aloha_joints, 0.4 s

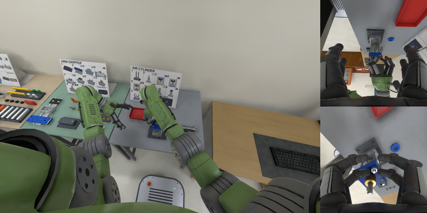R joints -38 14 53 31 139 121 -155, 491 122 149, 0 0 -100, 88 -48 0, 15, tips 18 -16 131, 18 15 130, -18 16 130, -18 -16 130. L joints 34 -11 75 35 142 165 -96, 449 281 201, 0 -65 -76, 100 0 0, 126, tips 18 74 147, 18 -74 147, -18 -74 147, -18 74 147. Torso joints 822. Base. Camera 106 13 839, 58 8 -81, 14 -99 0
[0.585, -0.198, 1.318, 0.611, 2.481, 2.882, -1.683, 1.00, 0.018, 0.074, 0.147, 0.018, -0.074, 0.147, -0.018, -0.074, 0.147, -0.018, 0.074, 0.147, -0.659, 0.246, 0.933, 0.534, 2.419, 2.115, -2.705, 0.12, 0.018, -0.016, 0.131, 0.018, 0.015, 0.130, -0.018, 0.016, 0.130, -0.018, -0.016, 0.130, 0.822, 0.000, 0.000, 0.000]

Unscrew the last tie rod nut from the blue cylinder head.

[0.585, -0.198, 1.318, 0.611, 2.481, 2.882, -1.684, 1.00, 0.018, 0.074, 0.147, 0.018, -0.074, 0.147, -0.018, -0.074, 0.147, -0.018, 0.074, 0.147, -0.634, 0.267, 0.843, 0.637, 2.386, 2.170, -2.035, 0.12, 0.018, -0.016, 0.131, 0.018, 0.015, 0.131, -0.018, 0.016, 0.130, -0.018, -0.016, 0.131, 0.822, 0.000, 0.000, 0.000]
